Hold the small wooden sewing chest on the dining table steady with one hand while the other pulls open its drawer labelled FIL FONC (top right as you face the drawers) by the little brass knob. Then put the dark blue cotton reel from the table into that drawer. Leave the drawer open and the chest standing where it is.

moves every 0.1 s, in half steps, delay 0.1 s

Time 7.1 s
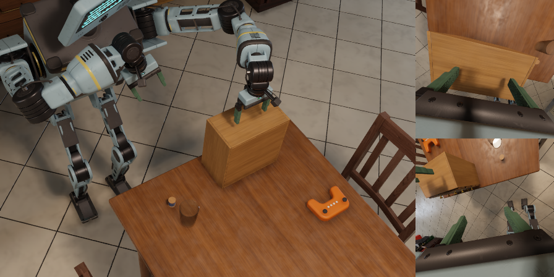C552 R478811540536593510420536453079e396782494 L562839544500600500416500446110e543790618

R531528508506502481494 L500522498
R531530508504504480500 L498520500e500498498
R535532508504504480495 L498516500e500498500
R535532508506504481500 L498512500500500500500
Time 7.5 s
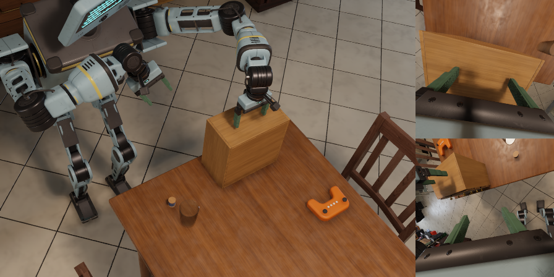C552 R484817541547587512424547456073e396787492 L563843544500600500416500445110e543791618

R535532508506504481495 L500514502
R537530509504504480500 L500510502
R537532511504502480494 L500506502
R535532510506502483500 L500506500
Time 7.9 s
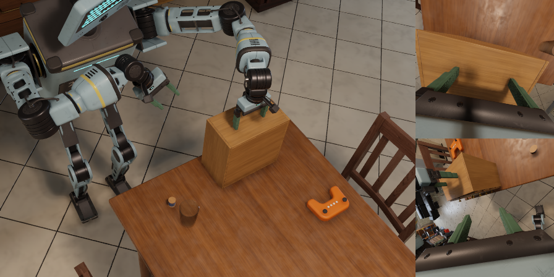C552 R493825544561578514432561461057e398795491 L562846544500600500416500445110e544792619

R535532508506504483495 L500506500
R535534510504502484500 L500506498
R535534512504502486495
R537532513504502486500 L500504500
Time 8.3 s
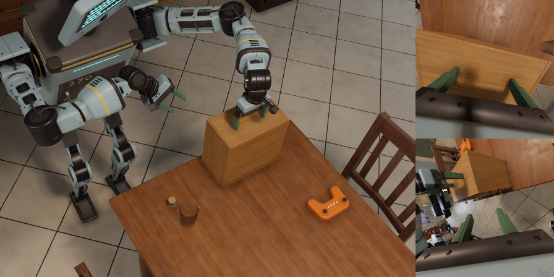C552 R500831546570570516438570464052e401801491 L562847544500600500416500445110e544792619

R539530513504502486494 L500506500
R539532513504502486500e523532511 L500508500
R540536517504502486500 L500510500
R542536519504504486500 L500512500
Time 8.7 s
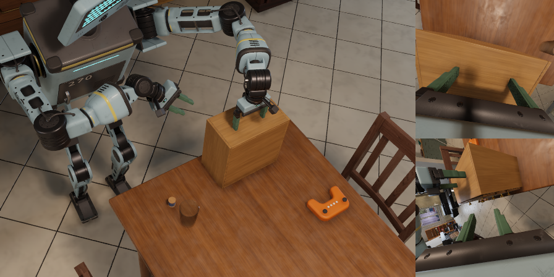C552 R508838549576562517445577467041e405808493 L562847544500600500416500445110e544792619

R544538520503504488500
R544538518503502488500
R542538517504502486500
R542538517504502486500
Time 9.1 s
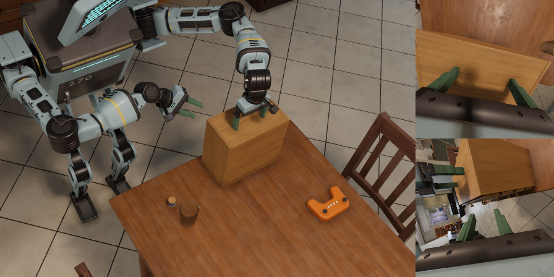C552 R518846553582554517452582470041e411818497 L562847544500600500416500445110e544792618

R540534515504502486500
R535528512503502490500
R525520511503502492500
R513510506
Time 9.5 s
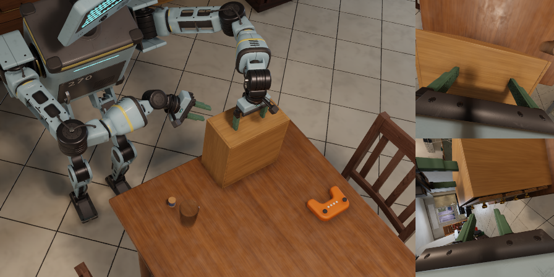C552 R526854557587546517459587473041e416829502 L562847544500600500416500445110e544792618

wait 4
R502502498
hold
R502500498
hold
hold
hold
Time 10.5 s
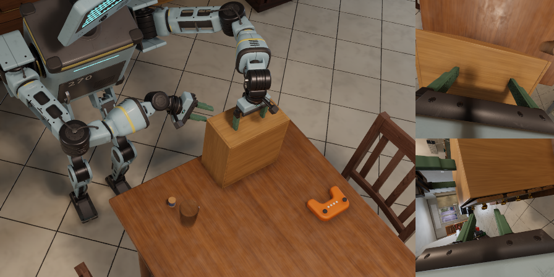C552 R528855558588544517461588474041e417832504 L562847544500600500416500445110e544792619

R510504499
R518508500
R526512503
R528514505500500500497
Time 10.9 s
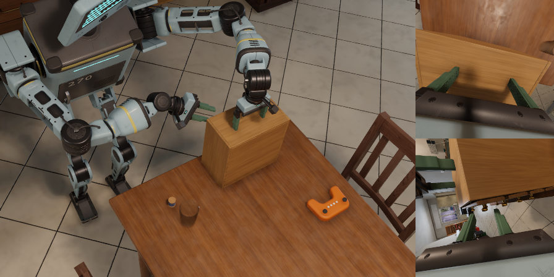C552 R530856558588544517461588474041e418832505 L562847544500600500416500445110e544792619

R526514505
R522512503500500500497
R518510500
R516508504500500500497
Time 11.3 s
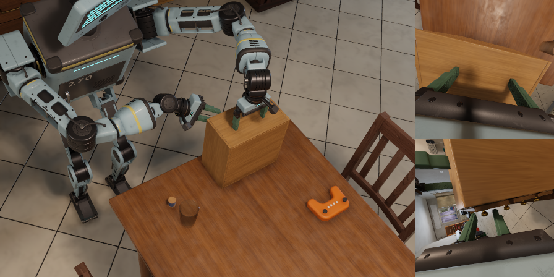C552 R536859559588544517461588474035e421833509 L562847544500600500416500445110e544792618

R510506501
R506504501
hold
hold
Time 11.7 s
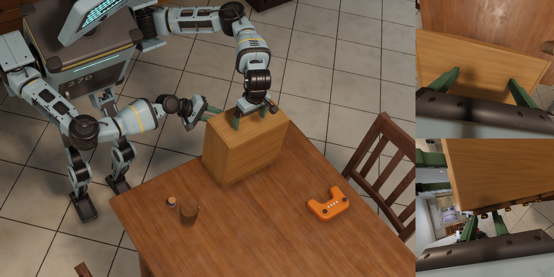C552 R537860559588544517461588474032e423833511 L562847544500600500416500445110e544792619

R502500498500500500468
hold
hold
hold
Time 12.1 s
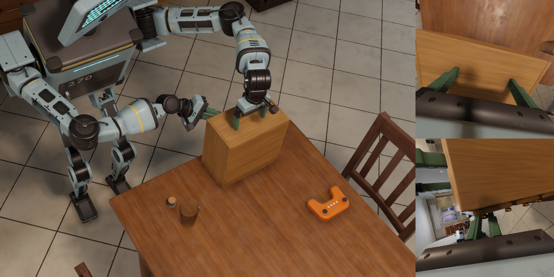C552 R538860559588544517461588474015e423833511 L562847544500600500416500445110e544792619

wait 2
R500502500
R498502502
R498502504
R498502504
R495502505
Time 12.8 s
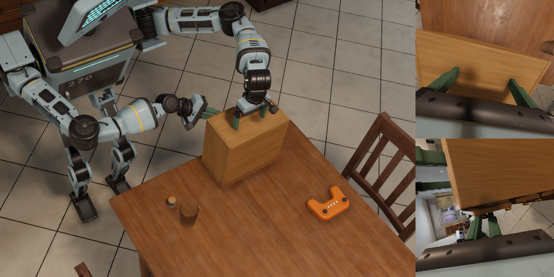C552 R537860560588544517461588474015e423833511 L562847544500600500416500445110e544792619

R495500507
R495500507
R495500509
R495500509
